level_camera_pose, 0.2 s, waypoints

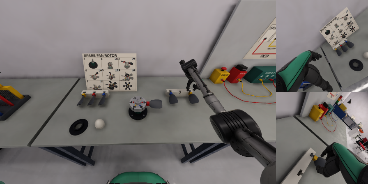R 383 438 494, 0 100 -1, 99 0 11, 19, tips 15 23 124, 15 71 126, 6 43 74, -10 41 65, -21 39 59. L -498 165 220, 0 100 0, 0 0 -100, 96, tips 15 12 123, 21 -106 124, 4 -106 125, -13 -107 122, -28 -104 102. Base. Head 0 39. Camera 536, 0 69 73, 100 0 0
R596610374500600499599500511019t500500500i500500500m500500500r500500500l500500500 L376541305500600500500500400096t500500500i500500500m500500500r500500500l500500500 B500500500 E500500

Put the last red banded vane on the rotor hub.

R600614376500600499600500503019i499500499m500500501 E502500
